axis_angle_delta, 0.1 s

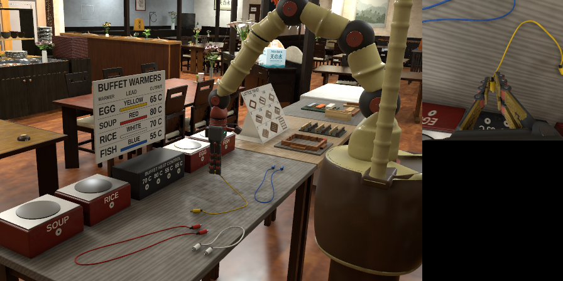R 587 102 84, 0 1 -100, -27 96 1, 13. Base. Camera -243 1490 674, 50 -82 -28, -84 -54 4

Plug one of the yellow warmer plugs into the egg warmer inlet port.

position: 1.1 -3.3 -0.3; rotation: -0.08 -0.16 -0.98 2.5; gripper: 0.9
base: 0.0 0.0 0.0
